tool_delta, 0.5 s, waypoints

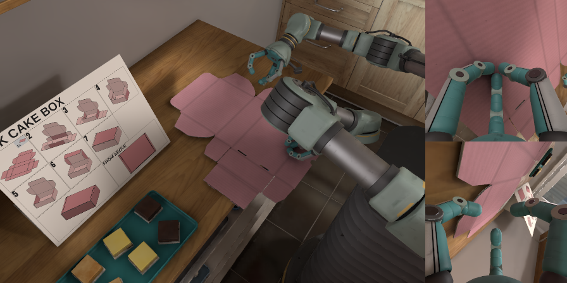R 161 771 883, -63 48 -61, -32 -88 -36, 44, tips 0 -31 132, 26 15 133, -26 15 133. L 247 808 625, -55 77 33, -66 -64 40, 8, tips 0 13 146, 11 -5 146, -10 -5 146. Base. Camera 1686, 1 78 62, 100 -1 0

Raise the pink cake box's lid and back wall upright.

R500500500t500500500i500500500m500500500 L500496505500500500503i500497501m499497501 B500500500
